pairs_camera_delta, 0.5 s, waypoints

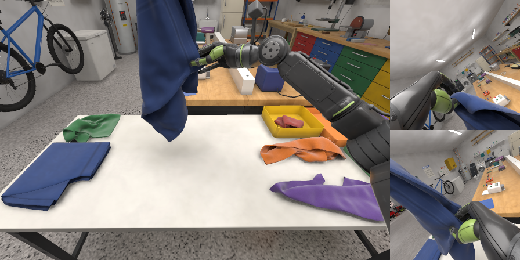R -6 -204 500, -92 34 18, -12 -70 71, 0, tips 16 43 122, 21 58 125, 4 57 124, -13 55 122, -27 56 109. L -115 -408 338, 3 7 100, -3 100 -7, 0, tips 16 -42 123, 21 -58 125, 4 -56 124, -13 -52 122, -28 -55 109. Base. Head 0 38. Camera 564, 0 -79 -62

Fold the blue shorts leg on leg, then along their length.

R: position x=+29 y=-12 z=-11 rotation rx=+5.6 ry=+9.5 rz=-10.1 grip=-1 thumb thumb_x=+0 thumb_y=+6 thumb_z=-2 index index_x=+0 index_y=-6 index_z=-2 middle middle_x=+0 middle_y=-1 middle_z=-1 ring ring_x=+0 ring_y=-1 ring_z=+0 little little_x=+0 little_y=+0 little_z=+0 | L: position x=-32 y=+16 z=+11 rotation rx=-2.9 ry=+1.2 rz=+1.2 grip=-1 thumb thumb_x=+1 thumb_y=-11 thumb_z=-4 index index_x=-1 index_y=+8 index_z=-3 middle middle_x=+0 middle_y=+2 middle_z=-1 ring ring_x=+0 ring_y=+0 ring_z=+0 little little_x=+0 little_y=+0 little_z=+0 | base forward=+0 left=+0 turn_left=+0.0 | head pan=+0.0 tilt=+0.2
